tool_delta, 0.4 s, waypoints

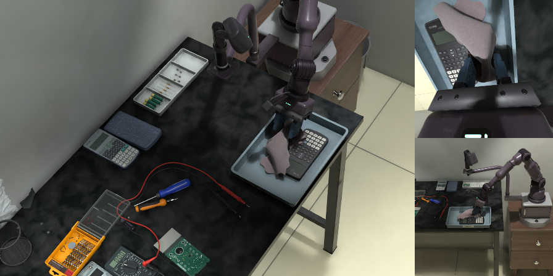R 64 1473 1124, -26 91 -33, -78 0 63, 38. Camera 1522, -8 80 60, 100 10 0

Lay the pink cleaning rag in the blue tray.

R510500478500500501500
